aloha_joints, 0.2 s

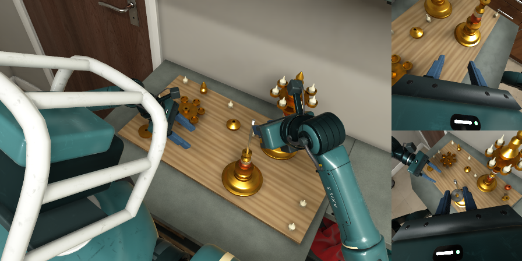R joints 59 47 -33 119 -98 83 3, 467 -130 304, 40 58 -71, 83 -56 0, 29. L joints 47 48 -55 111 -101 57 -20, 468 85 123, 25 -67 -70, -94 -35 0, 56. Torso joints 413. Base. Camera -52 -268 927, 53 33 -78, 53 -85 0
[0.824, 0.831, -0.959, 1.935, -1.760, 0.993, -0.354, 0.51, 1.028, 0.814, -0.583, 2.072, -1.706, 1.452, 0.059, 0.26, 0.413, 0.000, 0.000, 0.000]

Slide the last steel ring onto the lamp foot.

[0.772, 0.936, -0.909, 1.858, -1.563, 0.992, -0.632, 0.53, 1.053, 0.801, -0.584, 2.064, -1.699, 1.467, 0.071, 0.15, 0.413, 0.000, 0.000, 0.000]
